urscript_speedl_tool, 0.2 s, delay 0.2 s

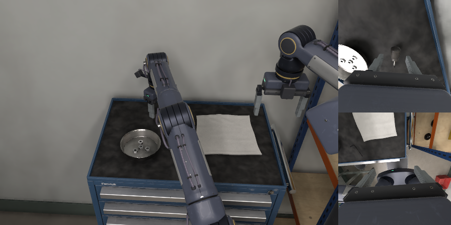R 318 596 729, 0 100 0, 100 0 -6, 110. L -41 825 1013, 0 100 0, 62 0 79, 64. Camera 891, 0 64 77, 100 -1 0

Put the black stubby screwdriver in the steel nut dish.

speedl(in_tool([0.000, 0.000, 0.000, 0.00, 0.00, 0.00]), a=5) # right
rq_move(0) # right
speedl(in_tool([0.000, -0.003, 0.082, 0.00, 0.00, 0.00]), a=5) # left
rq_move(107) # left
